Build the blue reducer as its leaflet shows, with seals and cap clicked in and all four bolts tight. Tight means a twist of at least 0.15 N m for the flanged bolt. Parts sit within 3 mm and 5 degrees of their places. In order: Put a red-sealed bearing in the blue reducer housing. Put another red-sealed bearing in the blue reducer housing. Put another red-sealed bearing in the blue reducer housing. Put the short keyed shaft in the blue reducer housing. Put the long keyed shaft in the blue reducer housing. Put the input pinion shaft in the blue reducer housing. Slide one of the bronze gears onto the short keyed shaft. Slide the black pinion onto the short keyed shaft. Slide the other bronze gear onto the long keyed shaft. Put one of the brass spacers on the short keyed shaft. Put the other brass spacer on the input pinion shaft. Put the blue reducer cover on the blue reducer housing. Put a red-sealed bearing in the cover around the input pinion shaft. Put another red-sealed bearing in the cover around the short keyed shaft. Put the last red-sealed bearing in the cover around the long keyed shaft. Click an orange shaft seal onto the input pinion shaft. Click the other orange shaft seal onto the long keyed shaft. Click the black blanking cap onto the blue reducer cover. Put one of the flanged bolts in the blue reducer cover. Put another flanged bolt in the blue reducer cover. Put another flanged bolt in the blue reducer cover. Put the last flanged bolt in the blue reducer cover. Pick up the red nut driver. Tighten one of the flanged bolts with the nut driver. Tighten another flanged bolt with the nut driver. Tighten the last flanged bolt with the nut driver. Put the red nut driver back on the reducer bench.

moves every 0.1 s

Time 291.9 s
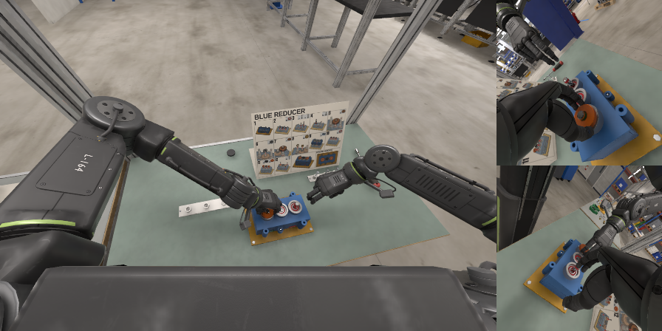C556 R561629304500600500402500480055t512506604i520573605m505574605r492534556l482533550e625575252 L517644298500600500402500479039t513487604i520436605m505436605r492466551l482467546e433561312 E500556

L499498499
Lr500500498l500499498
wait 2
L499499499500501500500t500496500i500502500m500502500
Lt500501500i500499500m500501500r500500501l500501501
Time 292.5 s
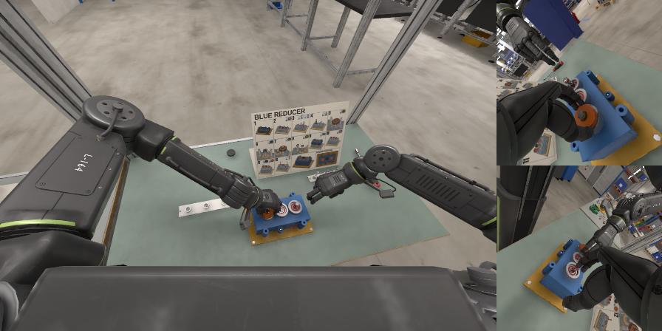C556 R561629304500600500402500480055t512506604i520573605m505574605r492534556l482533550e625575252 L518644298500600500402500479039t513487604i520436605m505436605r492466549l482466545e433561312 E500556

Lm500499500
L499497499
L498487498t500501500i500499500m500499500
R497500500500501500500 L497477497501499500500i500498500m500498500
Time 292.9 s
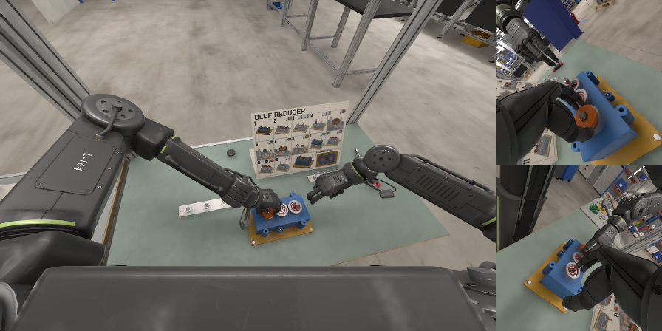C556 R561629304500600500402500480055t512506604i520573605m505574605r492534556l482533550e625575252 L518643298500600499402500480041t513488604i520435605m505435605r492466550l482467545e433559313 E500556

R487502505500505500500 L490473492t500507500i500492500m500492500r500500502l500500501
R475505512500509500500 L481477485t500506500
R459509521500515500500 L468489477l500500501e470496492
R447512527500520500500 L459502471r500500502l500500501e463508488
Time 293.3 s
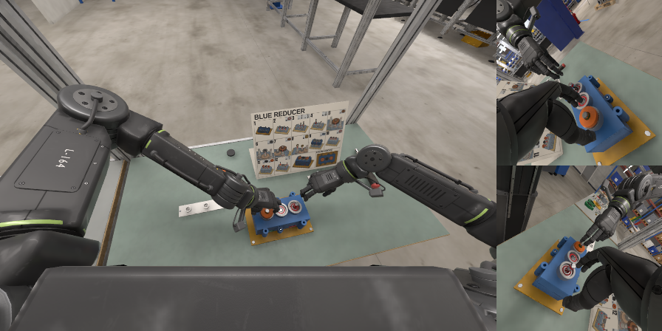C556 R556630307500600500401500486055t512505604i520573605m505574605r492534556l482533550e622581256 L514636296500600501402500479054t513494604i520427606m505428605r492466552l482467546e427555312 E500556

R439514531501523500500 L459515471l500500501
R436514533501524500500 L466522475r500500502l501500501
R436514534501525500500 L478522483r500500502l501500501
R437514534501525500500 L488519490l500500501
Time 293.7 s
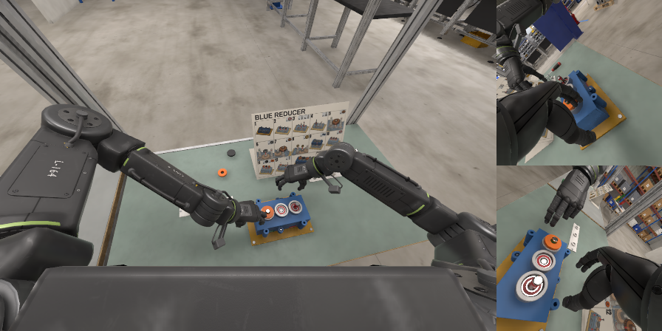C556 R536636318501600499401501514055t513505604i520573605m505574605r492534556l482533550e611595266 L502641287500600500402500479055t513495604i520427605m505427605r492466554l482467548e417563307 E500556

R437515534501525500500 L494512495l500500501
R437515533502525500500 Ll500500502
R436514533502525500500 L499502498
R436514533502525500500
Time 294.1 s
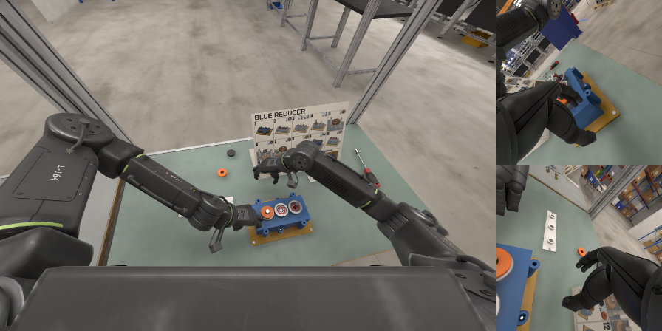C556 R515641330501600499409501541055t513505604i520573605m505574605r492534556l482533550e593606275 L500644286500600500402500479055t513495604i520427605m505427605r492466555l482467550e416565306 E500556

R436514533502525500500
R436514533502525500500
R436515533502525500500
R437515533502525500500
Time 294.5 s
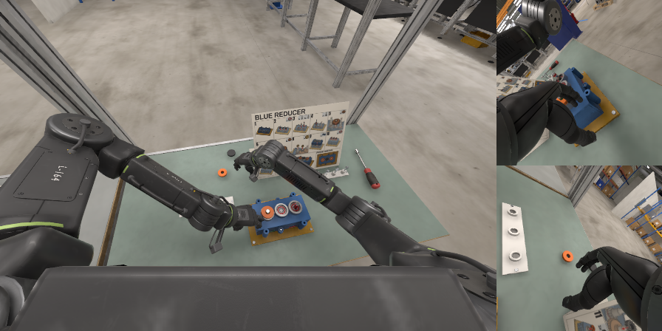C556 R495646341501600499424501565056t513505604i520573605m505574605r492534556l482533550e572612282 L500644286500600500402500479055t513495604i520427605m505427605r492466555l482467550e416565306 E500556

R438517533502525500500
R440519531501524500500
R448523526501522500500e435487513
R458527520502519500500e448482514
